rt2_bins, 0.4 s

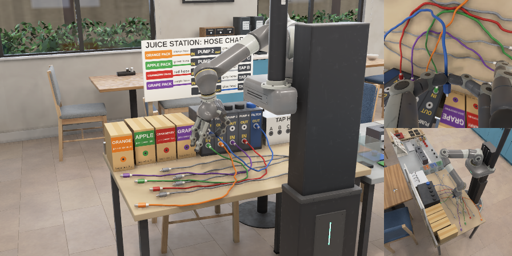R 404 185 961, 13 -18 -97, -19 96 -20, 1, tips 0 -14 157, 30 107 171, 0 9 159, -30 94 176. Base. Camera -1181 764 1508, 92 -28 -29, -30 -96 -2

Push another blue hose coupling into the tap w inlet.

0 103 62 135 118 131 119 255 128 128 128 128 128 128 128 128 128 128 128 128 128 128 128
